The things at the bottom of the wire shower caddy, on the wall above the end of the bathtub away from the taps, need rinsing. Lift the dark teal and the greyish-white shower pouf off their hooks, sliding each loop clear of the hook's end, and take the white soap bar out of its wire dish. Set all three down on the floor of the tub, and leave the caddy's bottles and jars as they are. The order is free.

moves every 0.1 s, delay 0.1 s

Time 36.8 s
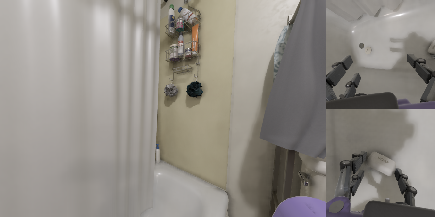C505 R448726329477596481436500577083e527625309 L421665280445583501548531582128e466640200 E450505

R501501500500500500523
hold
hold
hold
hold
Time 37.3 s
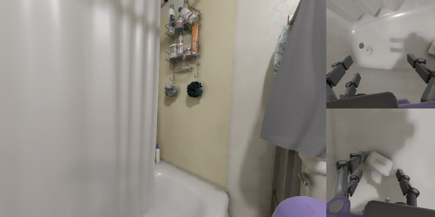C505 R448727329477596481436500577098e528625309 L421665280445583501548531582128e466640200 E450505

hold
hold
hold
R500483500500500500522
R500465500
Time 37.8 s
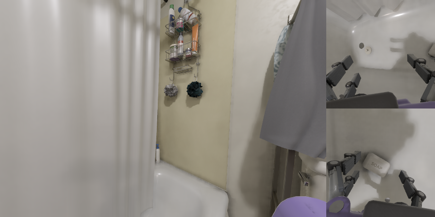C505 R448726329477596481436500577106e528625309 L421665280445583501548531582128e466640200 E450505

R501453502500502500500
R502449503500505500500
R505449506500510499500
R507453508499514499500
R508460510499517499500
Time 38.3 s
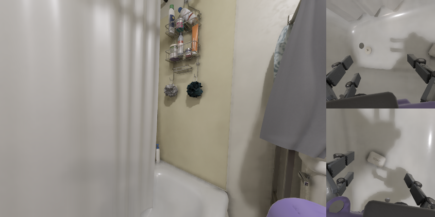C505 R450700331476596485445499584128e542620316 L421665280445583501548531582128e466640200 E450505

R510465510499518498500
R510466510500519498500
R509466511500519498500
R509466511500518498500
R510467511500518498500
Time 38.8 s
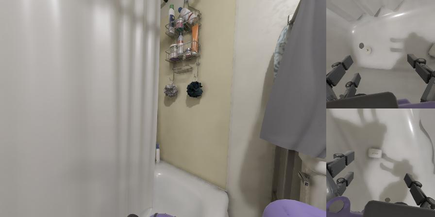C505 R455680337475597494477500597128e551616319 L421665280445583501548531582128e466640200 E450505

R510467511500519499500
R510467511500519499500
R510466512500518499500
R511464512501518499500
R512463514502518500500
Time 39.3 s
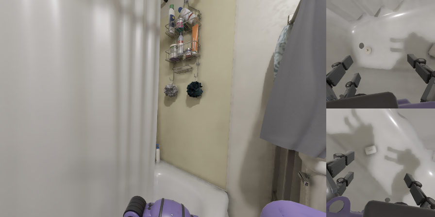C505 R461661343476597503513500599128e557613322 L421665280445583501548531582128e466640200 E450505

R513462516503518500500
R514461517503518501500
R514460518504517502500
R515459520505517503500
R516457521506517503500
